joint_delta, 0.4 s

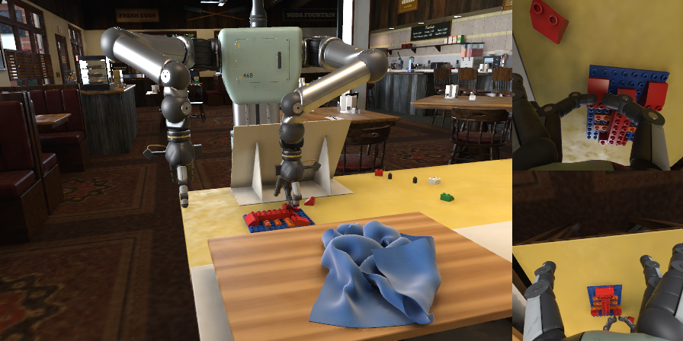R joints 99 44 -116 94 -70 5 -46, 549 -289 122, 0 0 -100, -100 -8 0, 126, tips 0 -76 145, 23 102 129, 0 73 147, -23 102 129. L joints 82 15 -109 95 -69 -10 -4, 462 32 31, 1 -1 -100, 99 10 1, 6, tips 0 15 129, 23 -102 129, 0 -8 131, -23 -98 133. Torso joints 746. Base. Camera 1564 -204 450, -96 11 -26, 12 99 -3

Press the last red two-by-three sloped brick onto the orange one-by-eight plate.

Rt500501500i500500500m500500500r500500500 L492498496491507495494494t500493500i500500500m500504500r500495495 B500500500
